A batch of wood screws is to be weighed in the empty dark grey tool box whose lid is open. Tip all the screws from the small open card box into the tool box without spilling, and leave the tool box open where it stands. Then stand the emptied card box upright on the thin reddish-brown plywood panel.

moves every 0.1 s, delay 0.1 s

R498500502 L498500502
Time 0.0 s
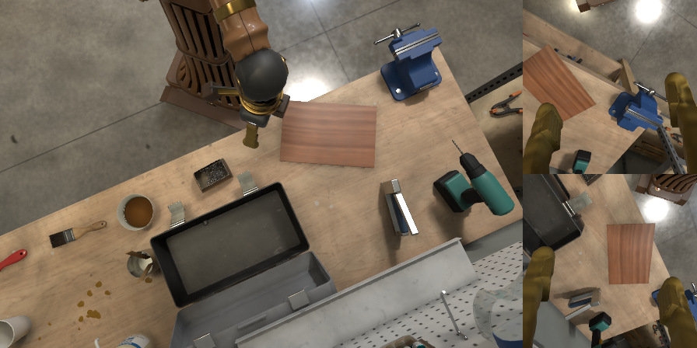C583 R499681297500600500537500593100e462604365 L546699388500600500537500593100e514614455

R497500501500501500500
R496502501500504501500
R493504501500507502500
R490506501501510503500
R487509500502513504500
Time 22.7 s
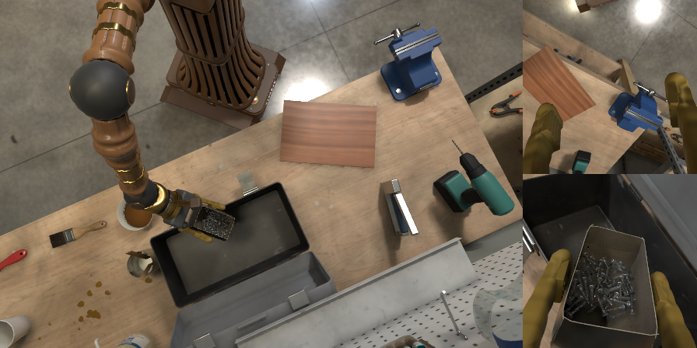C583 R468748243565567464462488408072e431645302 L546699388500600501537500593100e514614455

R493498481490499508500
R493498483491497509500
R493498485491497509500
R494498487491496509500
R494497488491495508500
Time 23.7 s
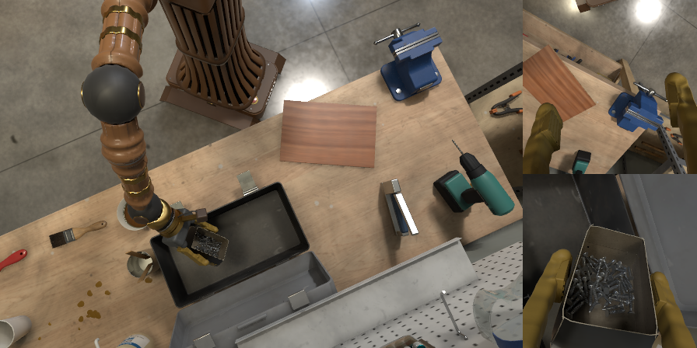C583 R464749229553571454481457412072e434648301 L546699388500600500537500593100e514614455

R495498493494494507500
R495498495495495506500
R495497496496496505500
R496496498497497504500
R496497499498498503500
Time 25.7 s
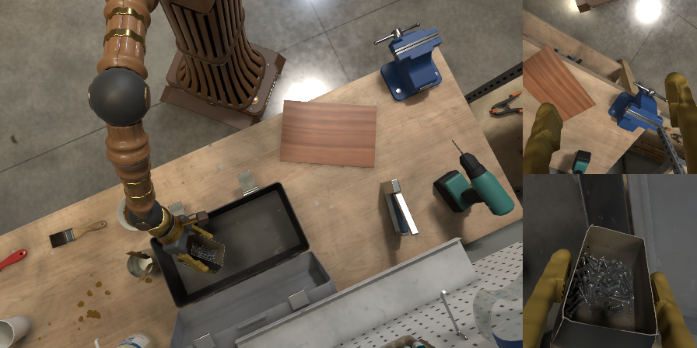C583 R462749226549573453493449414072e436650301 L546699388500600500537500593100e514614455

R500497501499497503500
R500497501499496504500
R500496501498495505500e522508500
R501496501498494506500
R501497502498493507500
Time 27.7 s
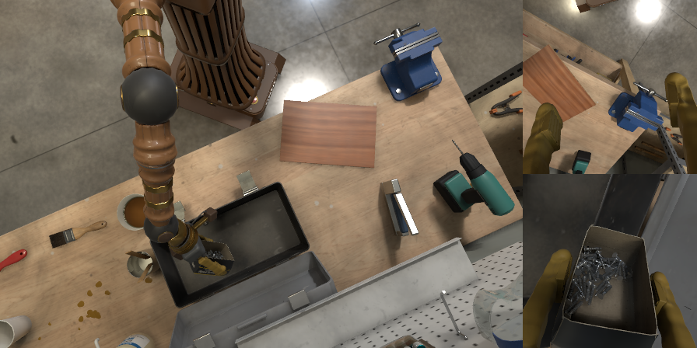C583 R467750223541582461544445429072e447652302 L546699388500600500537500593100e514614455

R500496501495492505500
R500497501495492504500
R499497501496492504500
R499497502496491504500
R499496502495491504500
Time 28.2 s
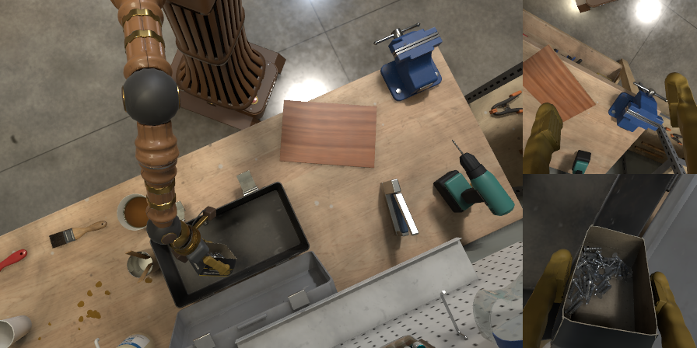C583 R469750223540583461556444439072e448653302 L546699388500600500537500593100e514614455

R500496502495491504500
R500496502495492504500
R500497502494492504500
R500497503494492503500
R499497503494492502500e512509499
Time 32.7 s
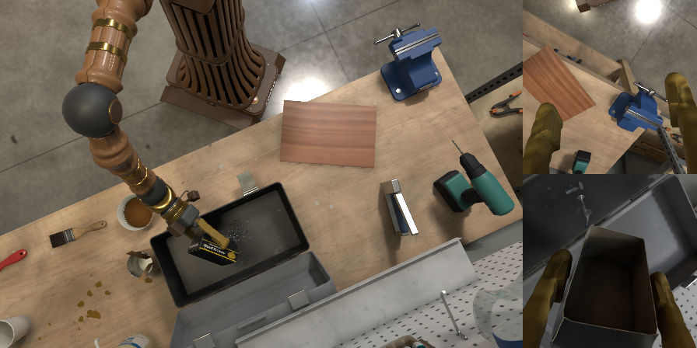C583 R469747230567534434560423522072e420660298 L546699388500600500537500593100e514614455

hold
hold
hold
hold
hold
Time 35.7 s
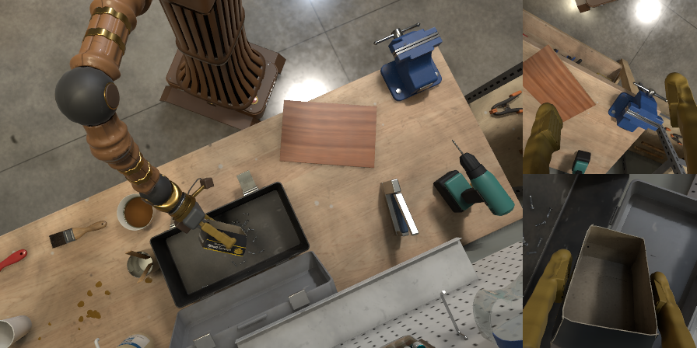C583 R477744237569550448533414461072e423649301 L547699388500600501537500593100e514614455

R511497516516505493500
R513497517515505493500e510502498
R514497519515505493500e516501498
R514498521516505493500
R515498522516505493500
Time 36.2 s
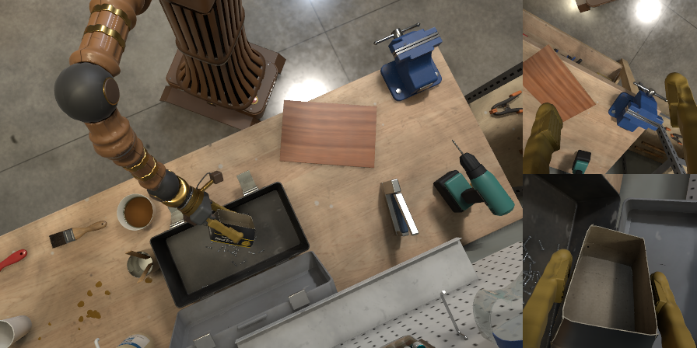C583 R483744243571554455520423439072e424647302 L547699388500600500537500593100e514614455

R515498523517505494500
R516498524517505494500
R518497525516505494500
R519498528516505494500
R521498529516506495500
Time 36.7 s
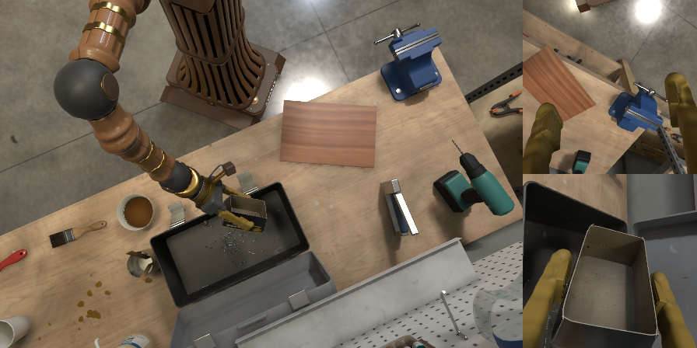C583 R491744252573557463507439421072e424645303 L546699388500600500537500593100e514614455

R522499531517506495500
R524498532517505495500
R526498533516504495500
R527498534515504496500
R526499535513503496500
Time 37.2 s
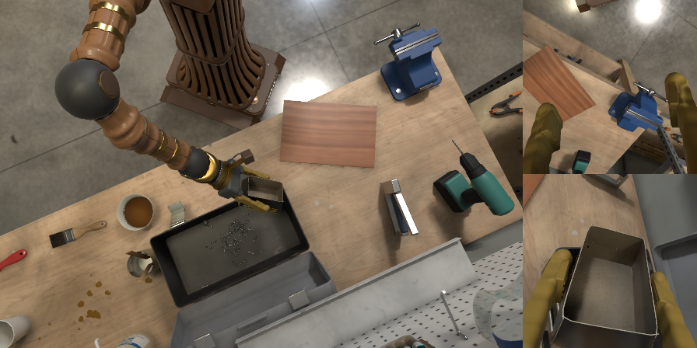C583 R504745266575560472495463407072e425646302 L546699388500600500537500593100e514614455

R525500535512502497500
R525502534511501497500
R525503532510501497500
R525505532509501497500
R525506532508501497500
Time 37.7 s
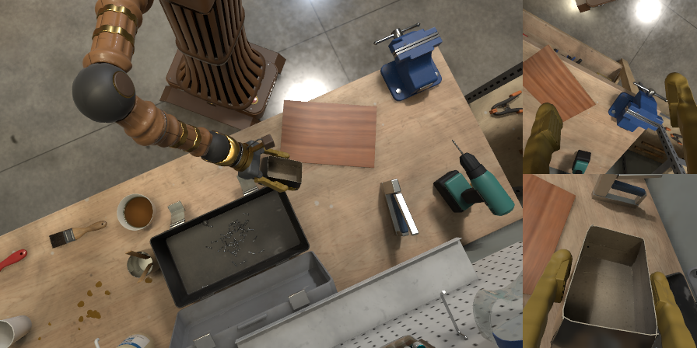C583 R516747279577560479490479403072e432648301 L546699388500600500537500593100e514614455

R526508532508501498500
R527509532507500498500
R527511532507500498500
R527512531506500498500
R527513530506500498500
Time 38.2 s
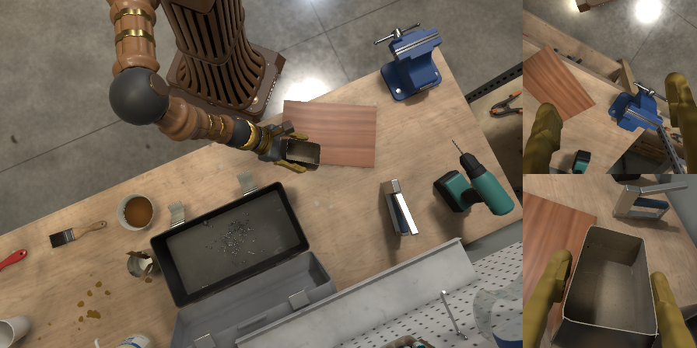C583 R528752291579559485489489401072e443651301 L546699388500600500537500593100e514614455

R527514529505500498500e543524505
R526516528505499498500
R525517527504499498500
R524519526504499499500
R524521526503499498500
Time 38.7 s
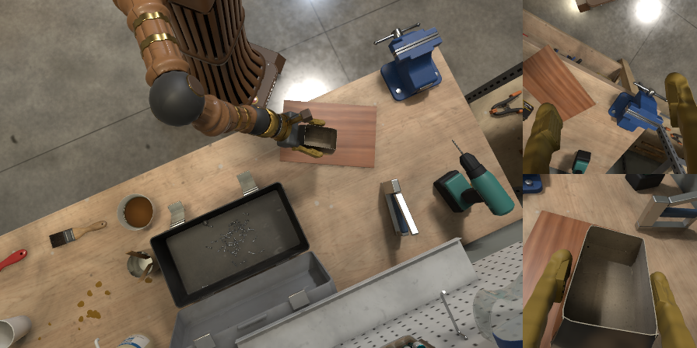C583 R542760303581558490489498401072e460660303 L546699388500600500537500593100e514614455

R521525525502498497500
R518528523500498495500
R514531519499498493500
R512533515499499491500e523554511
R510532512499499490500 Le514515492
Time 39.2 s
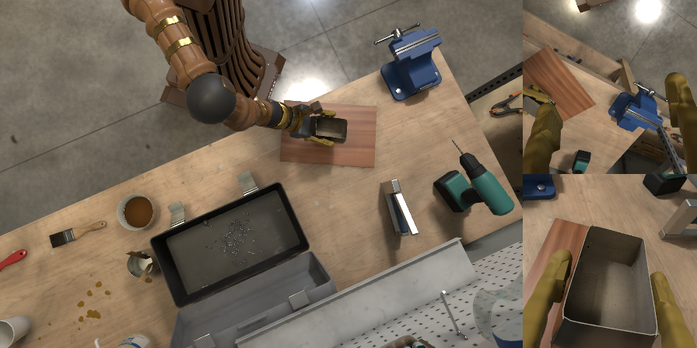C583 R550772311584553492491499400072e470670306 L547699388500600500537500593100e514614455

R508530509499499490500e514554512
R506524507499499491500
R502523506499499493500
R500517504499499494500
R500511503
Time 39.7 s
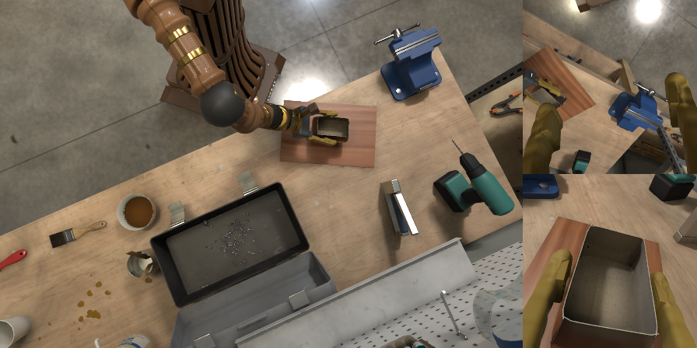C583 R554785314591542492491500400072e474689309 L547699388500600500537500593100e514614455

R499505502
R498501501500500499500
hold
hold
hold
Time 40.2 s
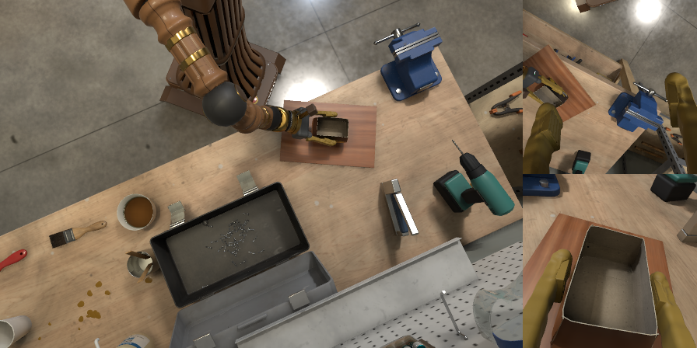C583 R555787314592539492492500400072e474694310 L547699388500600500537500593100e514614455

hold
hold
hold
R498497500
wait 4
R498499502500500498500
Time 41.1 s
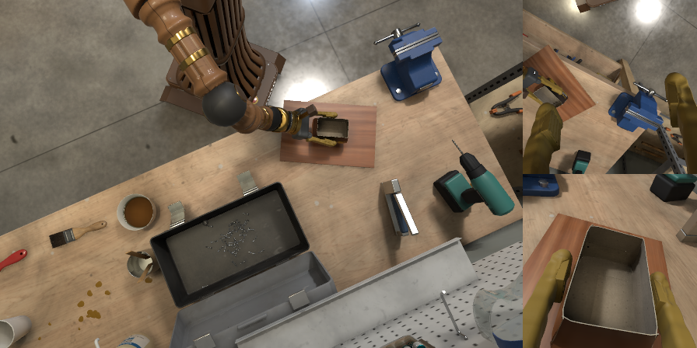C583 R555787314592539492492500400072e474694310 L547699388500600500537500593100e514614455

R498501502500500497500
R497502502500500497500
R498501502499500497500
R497501502499500497500
R498501502500500497500
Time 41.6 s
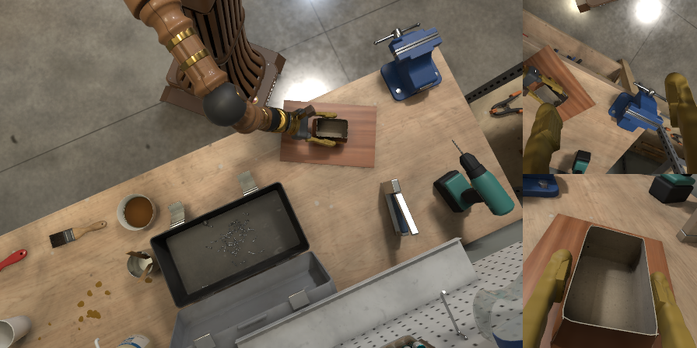C583 R555789314593536492491500400072e474697311 L547699388500600500537500593100e514614455

R498502502500500497500
R498502502
R498502501
R498502501
R498502501
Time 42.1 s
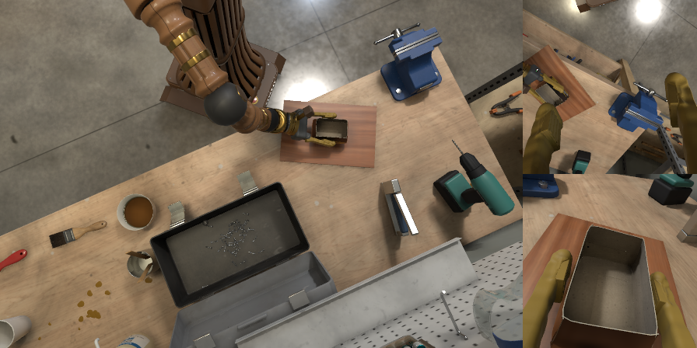C583 R555791314594533492491500400072e474700312 L547699388500600500537500593100e514614455

R498503501
R498502501500500499500
R498502501
R498502501
R498502501
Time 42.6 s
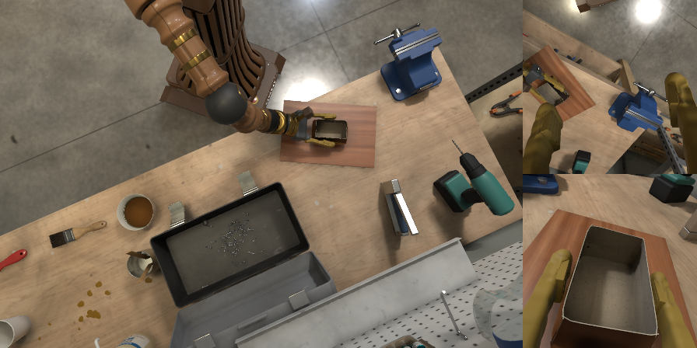C583 R555792314594533492491500400072e475702313 L547699388500600500537500593100e514614455

R497503501
R498497501 L498500502
hold
hold
hold
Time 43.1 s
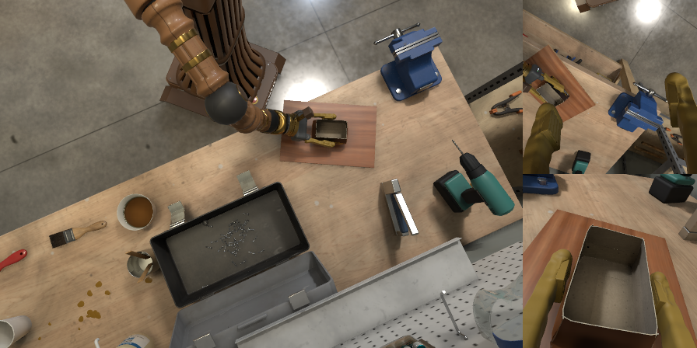C583 R555792314594532492491500400072e475702313 L547699388500600500537500593100e514614455

hold
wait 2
R497498501 L498499501
hold
R497500502500500500514
R498500502500500500503
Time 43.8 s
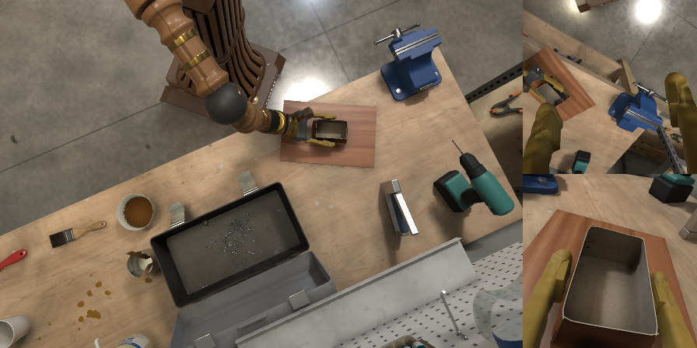C583 R555792314594532492491500400072e475702313 L547699388500600500537500593100e514614455

R498500502500500501521
hold
hold
hold
R497499501
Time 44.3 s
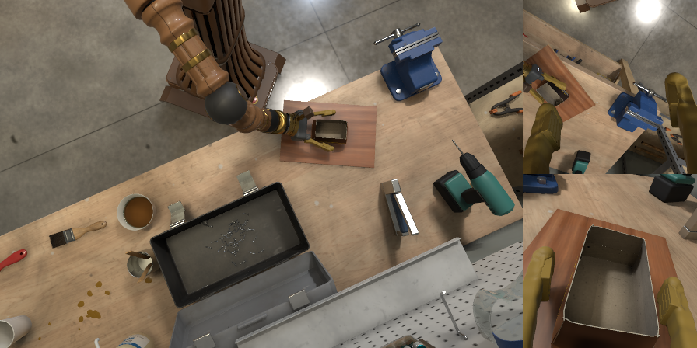C583 R555793314594533492491500400100e475702313 L546699388500600500537500593100e514614455

hold
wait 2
R495497502499499499500
R492495502
R489493503500499500500
R486491502
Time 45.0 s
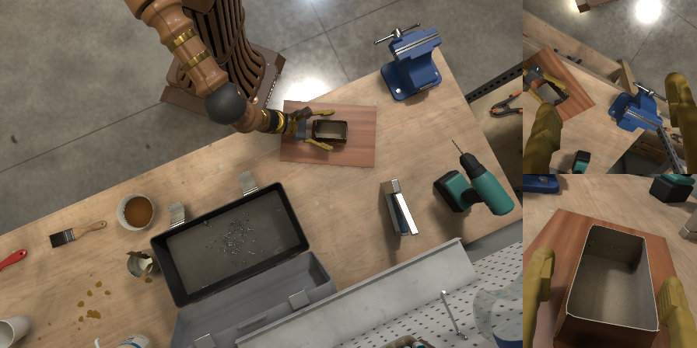C583 R554792314594532492492500400100e474702313 L546699389500600500537500593100e514614455

R483488502500500502500
R480485502500500502500
R477481501500500503500
R476478502500499504500
R475475502500499505500
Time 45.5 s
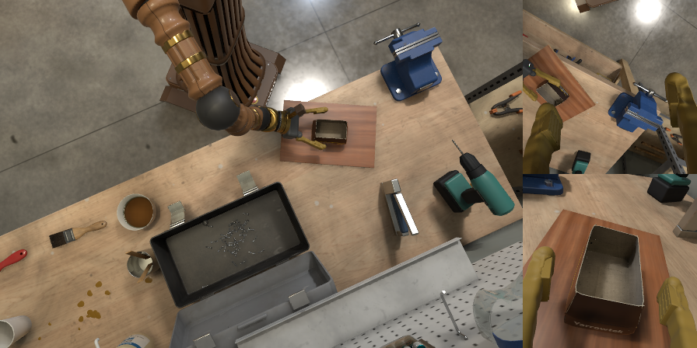C583 R547787315593535492491500400100e470696308 L546699389500600500537500593100e514614455

R476474503500500505500
R476474503500500506500
R478474504501500506500
R479473503501499507500
R480472503501499508500
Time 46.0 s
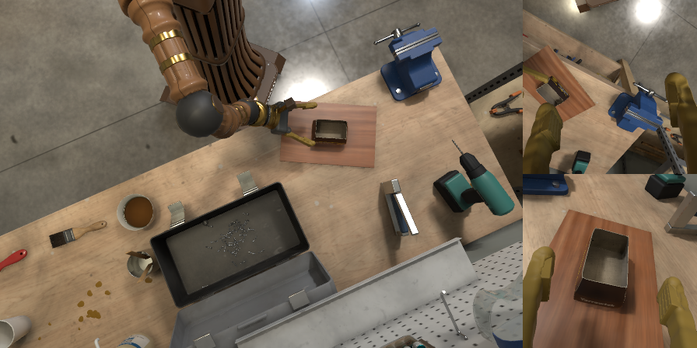C583 R537776316590544492491500400100e460680301 L546699389500600500537500593100e514614455

R481470503500500509500
R482469503500500509500
R484471502500500508500
R486473500501500508500
R489478499500500507500
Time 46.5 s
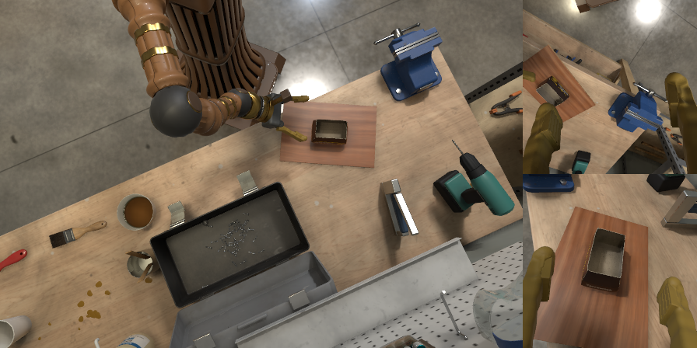C583 R530765317584554493492500400100e454667300 L546699389500600500537500593100e514614455

R491481500500500506500
R493485500500500505500
R494488500
R496493500500500502500
hold
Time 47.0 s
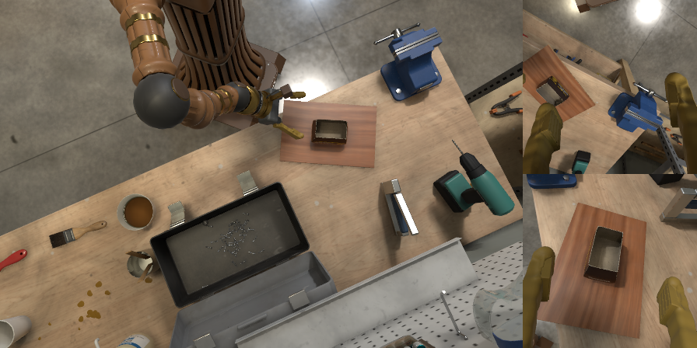C583 R527757317579561493492500400100e451656301 L547699389500600500537500593100e514614455

hold
hold
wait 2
R497499499
hold
hold
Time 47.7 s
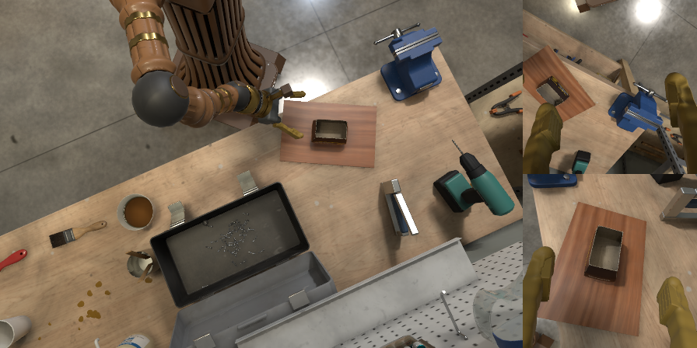C583 R527756317579561493492500400100e451655301 L546699388500600500537500593100e514614455

hold
hold
hold
hold
hold
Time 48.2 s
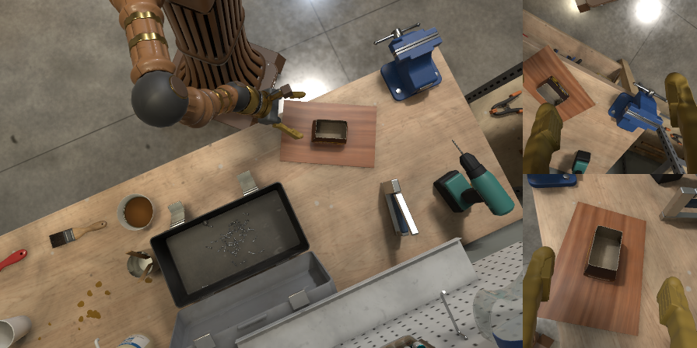C583 R527756317579561493492500400100e451655301 L546699389500600500537500593100e514614455

hold
hold
hold
hold
hold
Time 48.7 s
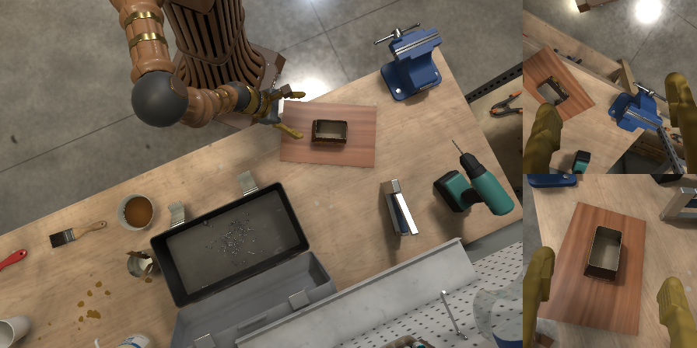C583 R527756317579561493492500400100e451655301 L546699388500600500537500593100e514614455

done
